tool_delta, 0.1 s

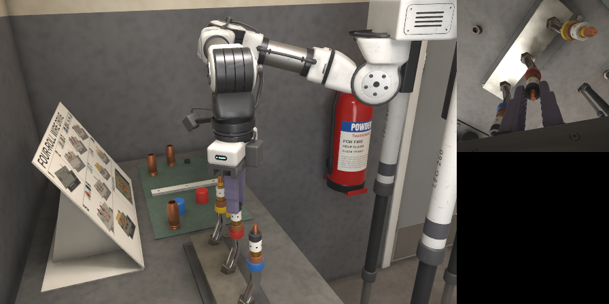R 2 319 547, 0 100 0, 35 0 94, 18. Base. Camera 494, -1 38 92, 100 3 0

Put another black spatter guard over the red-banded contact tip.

R500500502500500500512
